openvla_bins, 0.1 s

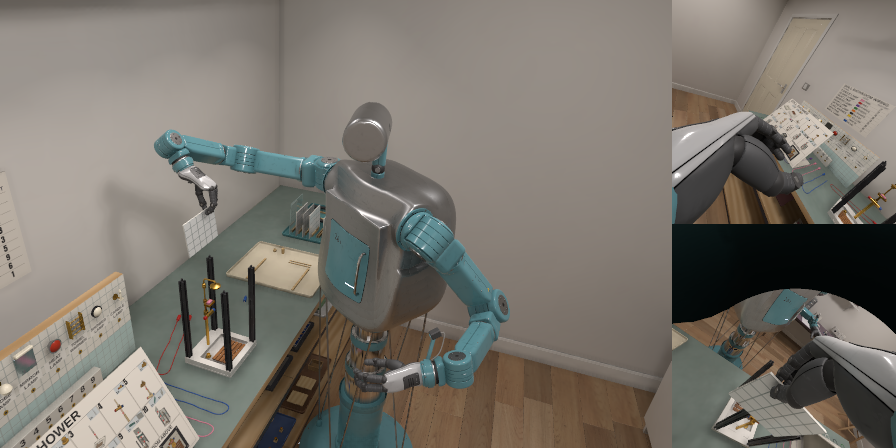R -395 -45 1508, -1 90 43, 89 20 -40, 0, tips 16 40 124, 22 53 125, 5 54 125. L 67 348 1182, -80 -7 60, 58 -34 74, 31, tips 15 -23 125, 21 -70 125, 4 -70 125. Base. Camera 1125, 6 -89 -46

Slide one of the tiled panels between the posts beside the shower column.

128 128 128 128 128 128 0 128 128 128 128 128 128 128 128 128 128 128 128 128 128 128 83 128 128 128 128 128 128 128 128 128 130 131 134
